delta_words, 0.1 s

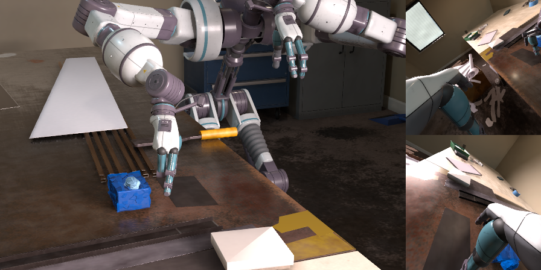R -90 651 1658, -1 100 0, -5 0 -100, 83, tips 21 -14 152, 22 125 154, 8 54 93. L 256 436 2057, 0 100 0, -34 0 94, 119, tips 21 14 152, 30 -130 154, 6 -130 154. Camera 1469, 0 30 95, 100 0 0

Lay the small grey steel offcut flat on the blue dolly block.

R left 8 near 4 ccw 7 open 1t500500500i500504498m500500500 L right 0
